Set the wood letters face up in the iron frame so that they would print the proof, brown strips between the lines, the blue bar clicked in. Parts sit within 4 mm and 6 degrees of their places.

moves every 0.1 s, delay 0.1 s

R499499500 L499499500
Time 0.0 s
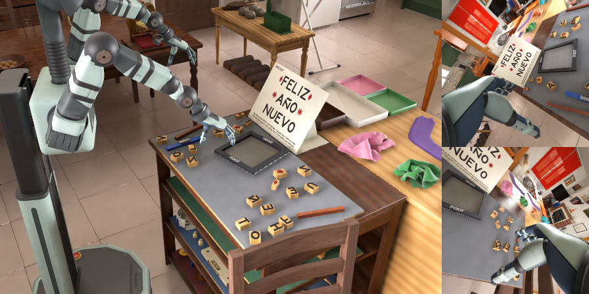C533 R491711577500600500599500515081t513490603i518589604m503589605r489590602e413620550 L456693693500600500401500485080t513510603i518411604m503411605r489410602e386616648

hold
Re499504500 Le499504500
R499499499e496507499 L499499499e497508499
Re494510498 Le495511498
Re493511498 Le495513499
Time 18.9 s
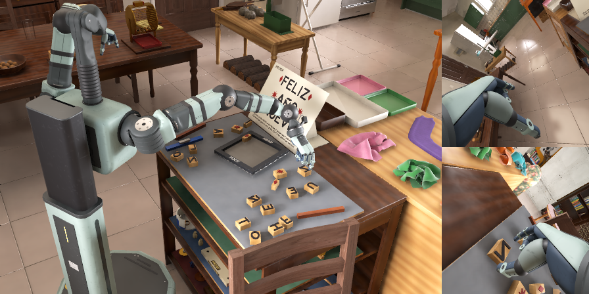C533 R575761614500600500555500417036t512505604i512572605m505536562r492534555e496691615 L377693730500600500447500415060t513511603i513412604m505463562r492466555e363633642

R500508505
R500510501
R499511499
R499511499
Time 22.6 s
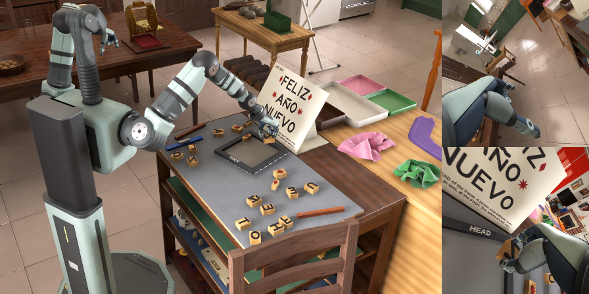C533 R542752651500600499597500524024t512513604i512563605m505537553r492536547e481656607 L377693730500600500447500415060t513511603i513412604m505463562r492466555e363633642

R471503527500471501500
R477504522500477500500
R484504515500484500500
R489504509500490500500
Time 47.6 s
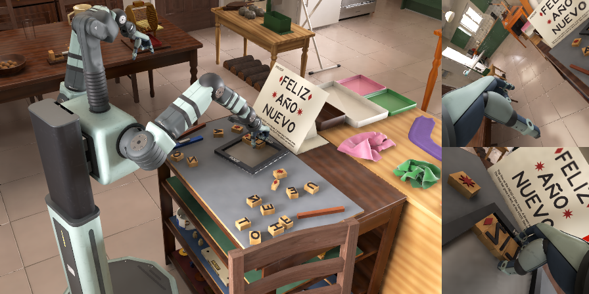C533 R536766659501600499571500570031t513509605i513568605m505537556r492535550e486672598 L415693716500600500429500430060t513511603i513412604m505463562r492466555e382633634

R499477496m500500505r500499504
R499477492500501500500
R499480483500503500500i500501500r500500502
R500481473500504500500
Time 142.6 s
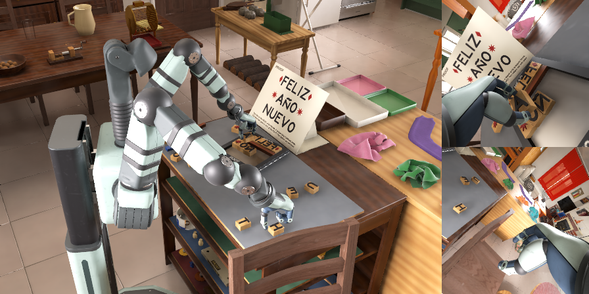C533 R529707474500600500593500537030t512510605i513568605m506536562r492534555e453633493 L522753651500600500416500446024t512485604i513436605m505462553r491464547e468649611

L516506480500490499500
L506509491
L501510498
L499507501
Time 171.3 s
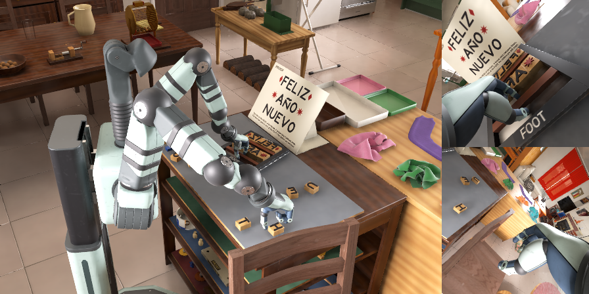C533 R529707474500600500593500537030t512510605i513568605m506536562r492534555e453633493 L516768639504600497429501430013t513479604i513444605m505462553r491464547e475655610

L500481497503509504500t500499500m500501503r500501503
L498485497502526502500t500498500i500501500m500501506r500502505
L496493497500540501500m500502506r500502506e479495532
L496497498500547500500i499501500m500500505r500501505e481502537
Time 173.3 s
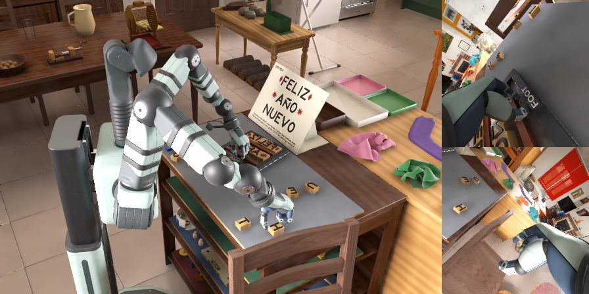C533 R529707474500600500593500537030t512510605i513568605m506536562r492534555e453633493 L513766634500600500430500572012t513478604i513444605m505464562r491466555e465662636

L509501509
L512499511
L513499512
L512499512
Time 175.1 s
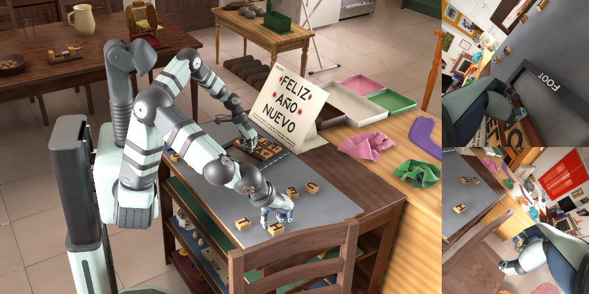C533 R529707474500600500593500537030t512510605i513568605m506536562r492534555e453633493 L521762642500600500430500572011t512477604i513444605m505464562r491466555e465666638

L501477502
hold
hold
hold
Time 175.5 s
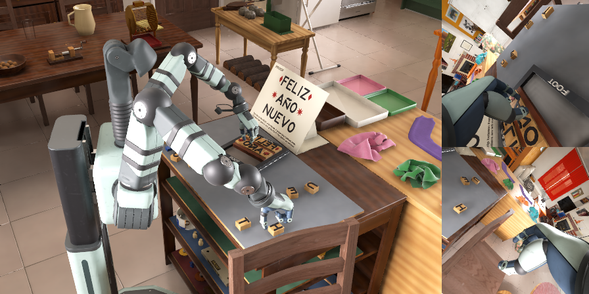C533 R529707474500600500593500537030t512510605i513568605m506536562r492534555e453633493 L522753643500600500430500571011t513477605i513444605m505464562r491466555e462661637

hold
hold
L499499498
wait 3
B500499503
B500497510
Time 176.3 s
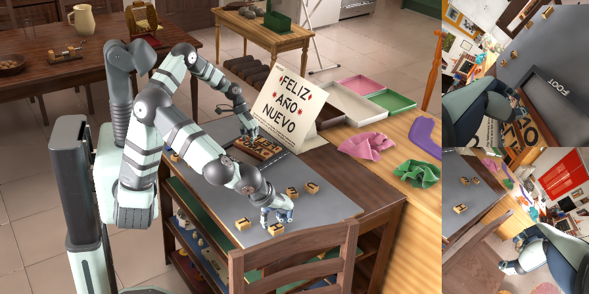C533 R529707474500600500593500537030t512510605i513568605m506536562r492534555e453633493 L522753643500600500430500572011t513477605i513444605m505464562r491466555e462661637

B500494521
B500491533
B500487545
B500484554
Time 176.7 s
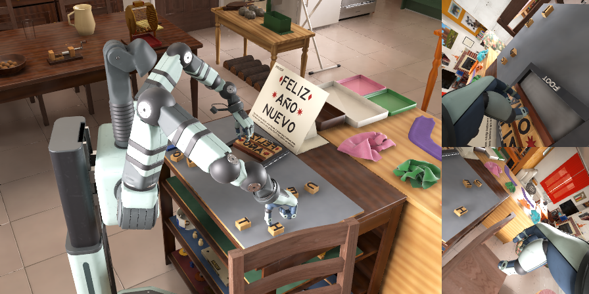C533 R533707478500600500591500542030t512510605i513568605m506536562r492534555e456633493 L516753647500600500426500567011t513477605i513444605m505464562r491466555e456661637

B501482562
B501481569
B501479574
B501478579
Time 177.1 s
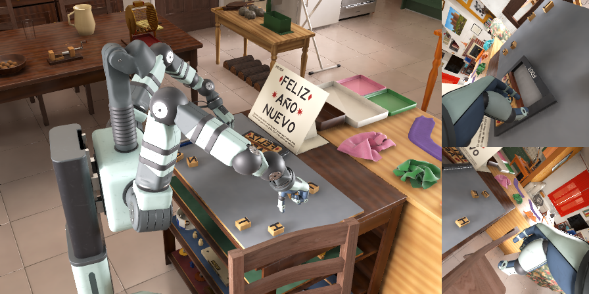C533 R543707493500600500582500558030t512510605i513568605m506536562r492534555e464633495 L496753656500600500415500553011t513477605i513444605m505464562r491466555e439661636

B501477580
B501477580
B501478578
B502479574
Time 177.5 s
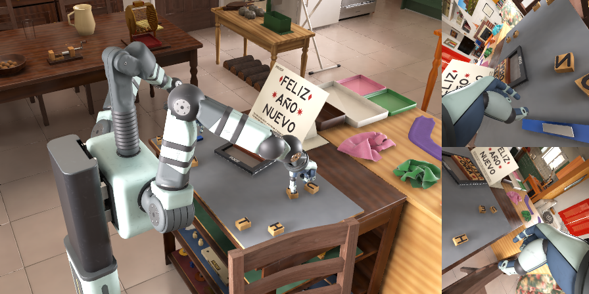C533 R551707516500600500566500575030t512510605i513568605m506536562r492534555e474633498 L467753663500600500405500532011t513477605i513444605m505464562r491466555e417661630

B501480569
B501482562
B500485555
B500488545
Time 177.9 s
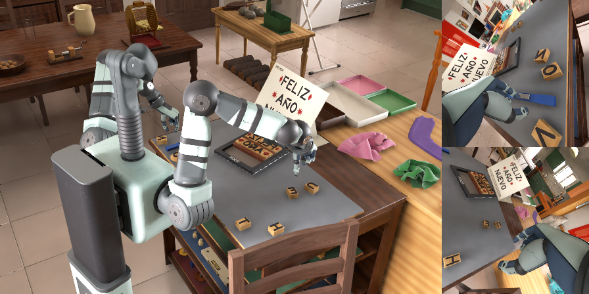C533 R554707536500600500549500587030t512510605i513568605m506536562r492534555e482633504 L442753664500600500401500512011t513477605i513444605m505464562r491466555e399661621

B500490535
B500493523
B500497511
hold
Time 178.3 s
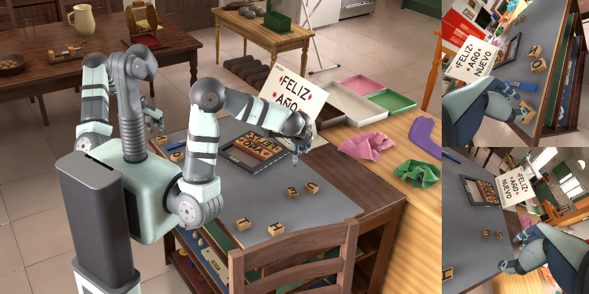C533 R554706547500600500540500592030t512510605i513568605m506536562r492534555e486633507 L429753662500600500400500501011t513477605i513444605m505464562r491466555e391661614

hold
hold
hold
hold
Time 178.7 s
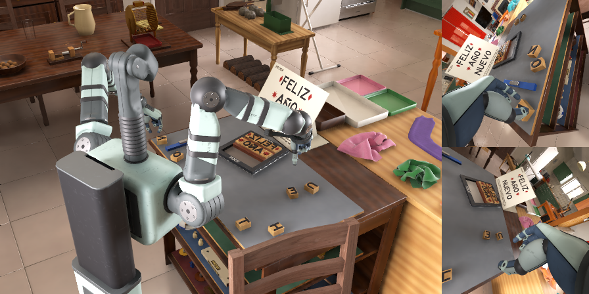C533 R553707548500600500539500592030t512510605i513568605m506536562r492534555e486633507 L428753662500600500400500500011t513477605i513444605m505464562r491466555e390661614

L503499497500497500500t500502500i500498500
L505499495500493500500i500499500
L510499490500486500500t500504500i500496500
L515499486500479500500t500501500i500499500
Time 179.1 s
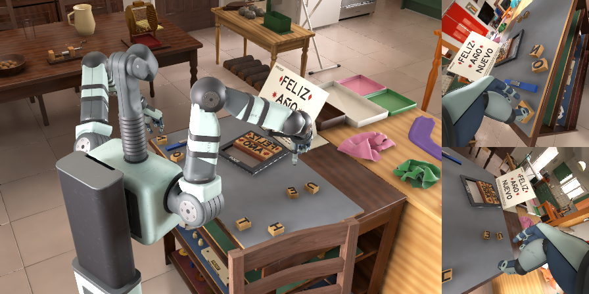C533 R553707548500600500539500592030t512510605i513568605m506536562r492534555e486633507 L429753661500600500400500493013t513479605i513443606m505464562r491466555e391660613

L521499481500471500500t500504500i500496500
L525499479500465500500t500501500i500499500
L527498478501462501500t500504500i500496500
L528498479501461501500t500501500i500499500
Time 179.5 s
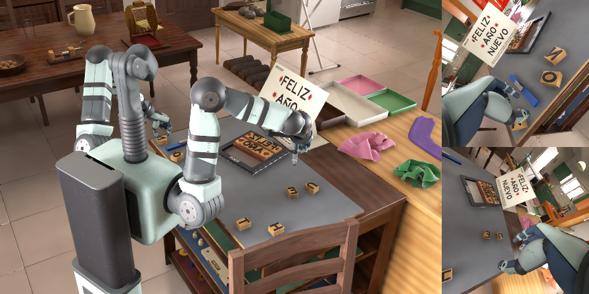C533 R553707548500600500539500592030t512510605i513568605m506536562r492534555e486633507 L438753653500600499413500451017t513482605i513439606m505464562r491466555e397651606

L529499479501461500500t500504500i500496500
L530500479500461500500t500501500i500499500
L530500478500460500500t500504500i500497500
L529500477500460500500t500501500i500499500e557505458
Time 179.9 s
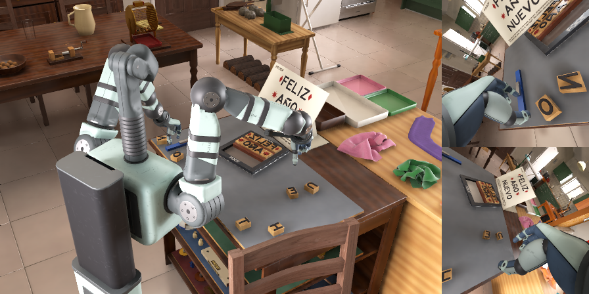C533 R554707548500600500539500592030t512510605i513568605m506536562r492534555e486633507 L451753644499600500453499412022t512484605i513436606m505464562r491466555e418645592

L527499477501461499500t500504500i500496500e538508472
L525499479501462499500t500501500i500499500e524510488
L521502482500467499500t500504500i500496500e518513500
L516506485500474500500t500507500i500494500e515515508
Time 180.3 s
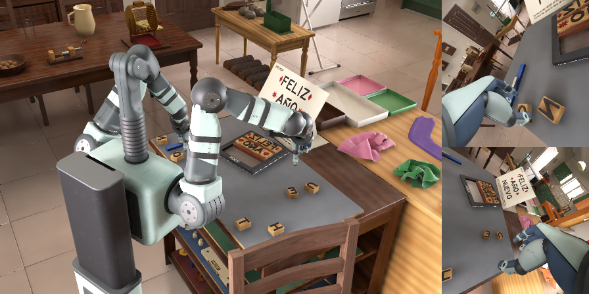C533 R554707547500600500539500592030t512510605i513568605m506536562r492534555e486633507 L463753635500600500507500400026t512487605i513434606m505464562r491466555e436647580

L511510490500482500500i500494500e513516511
L506512494500489500500e511515511
L502512497500495500500e508513511
L500511499e505511511
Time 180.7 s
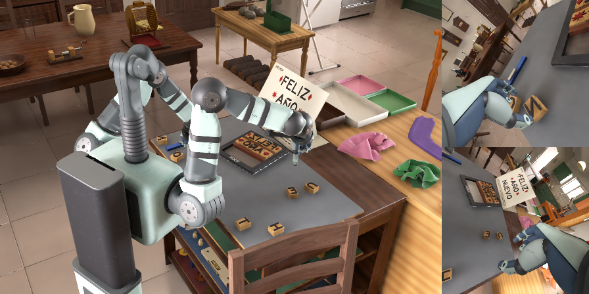C533 R554707548500600500539500592030t512510605i513568605m506536562r492534555e486633507 L467758631500600500530500405035t512494605i513428606m505464562r491466555e441653583

L499508500e502508510
L499504501e499505509
Le499503506
hold
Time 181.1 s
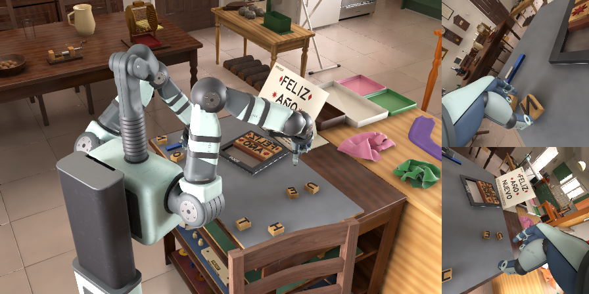C533 R554707548500600500539500592030t512510605i513568605m506536562r492534555e486633507 L467761631500600500530500405035t512494605i513427606m505464562r491466555e442656587

hold
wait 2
L498500501
hold
hold
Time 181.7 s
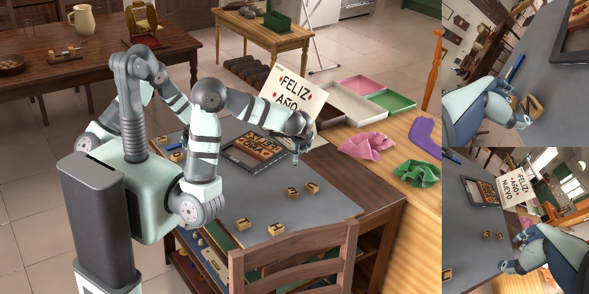C533 R554707548500600500539500592030t512510605i513568605m506536562r492534555e486633507 L467761631500600500530500405035t512494605i513427606m505464562r491466555e442656587

hold
L499506498
L499513496501499500500
L499515497
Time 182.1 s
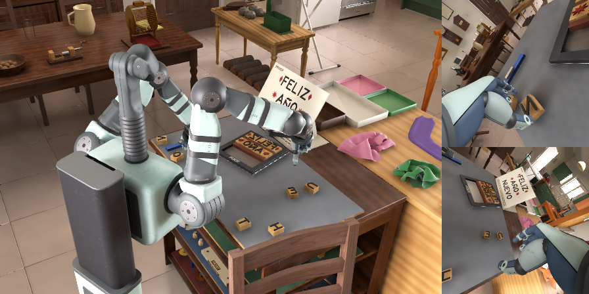C533 R554707547500600500539500592030t512510605i513568605m506536562r492534555e486633507 L467762631500600500530500405035t512494605i513427606m505464562r491466555e442657588

L499512498500500500500
L499506500
hold
hold
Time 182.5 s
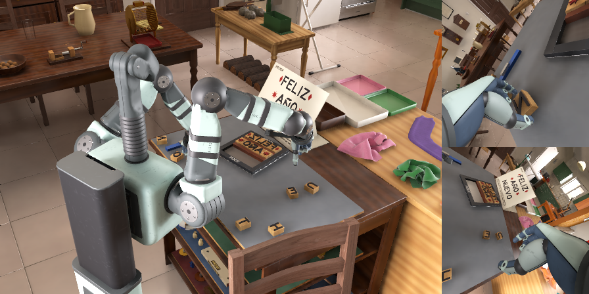C533 R554707548500600500539500592030t512510605i513568605m506536562r492534555e486633507 L467767630500600500531500405035t512494605i513427606m505464562r491466555e445661589

Lt501498500
Lt501494500i500504500
Lt500491500i500507500
Lt500490500i500510500
Lt500497500i500504500
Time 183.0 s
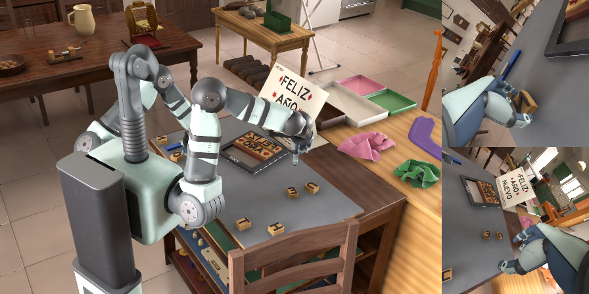C533 R554707548500600500539500592030t512510605i513568605m506536562r492534555e486633507 L467767630500600500531500405029t513489605i513431606m505464562r491466555e445661589

Lt500501500
Lt500496499i500506499
Lt501490498i501510498m500500498r500500497
Lt501487498i501512498m500500497
hold
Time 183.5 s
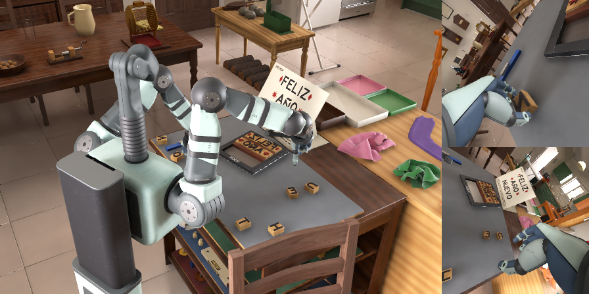C533 R554707548500600500539500592030t512510605i513568605m506536562r492534555e486633507 L467767630500600500531500405024t513486604i512436605m505464562r491466555e445661589

Lt501486498i502513498m500500497r500500498
Lr500500498
Li501513498m500500497r500500498
L499497499
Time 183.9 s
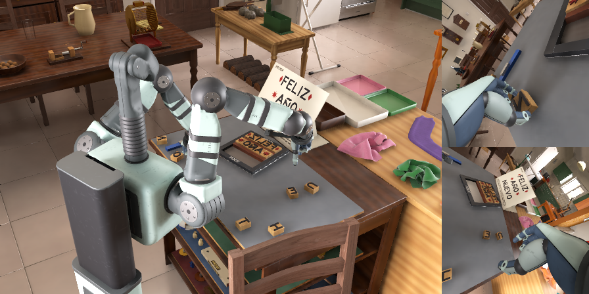C533 R554707548500600500539500592030t512510605i513568605m506536562r492534555e486633507 L467767630500600500531500405023t513485604i513436605m505464558r491466551e445661589

L499487500m500500497r500499498
L500476500
L506470500500504500500
L516470500500510500500t500487498m500499498r500499498
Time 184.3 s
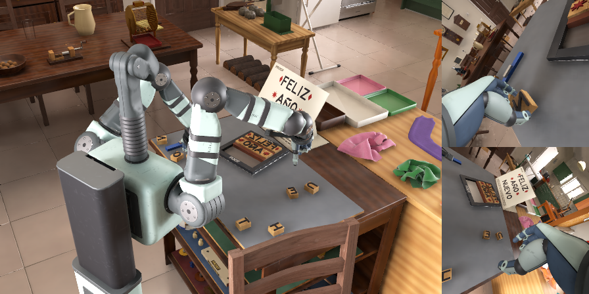C533 R554707548500600500539500592030t512510605i513568605m506536562r492534555e486633507 L467762631500600500531500405023t513485604i512436605m505464555r491465549e443657587

L533477500500518500500
L548487500500526500500
L559497499500532500500
L564502497500534499500e510516510
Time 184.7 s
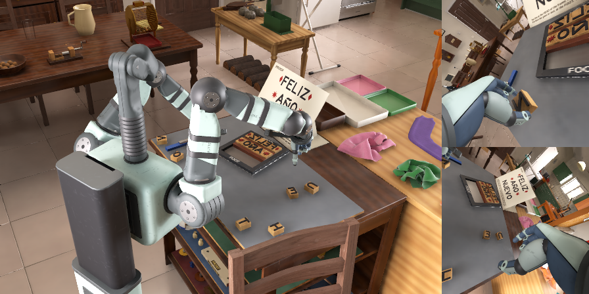C533 R554707547500600500539500592030t512510605i513568605m506536562r492534555e486633507 L477753631500600500512500401023t512485604i512436605m505463553r491464547e441653583

L566502496500535499500e511519513
L565500496500535499500e513521510
L562500496500533500500e515523508
L556501497500530499500e513527514
